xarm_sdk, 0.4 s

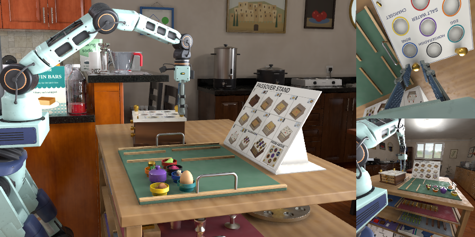R 642 111 150, 0 0 -100, 16 99 0, 33. Base. Camera 283 -1374 376, 22 96 -17, 97 -23 1
arm.set_servo_cartesian([642.4, 111.1, 149.6, 180.0, -0.2, 170.6])
arm.set_gripper_position(205)
base.move(0.0, 0.0, 0.0)

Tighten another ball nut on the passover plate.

arm.set_servo_cartesian([642.7, 111.3, 149.8, 180.0, -0.2, 170.6])
arm.set_gripper_position(8)
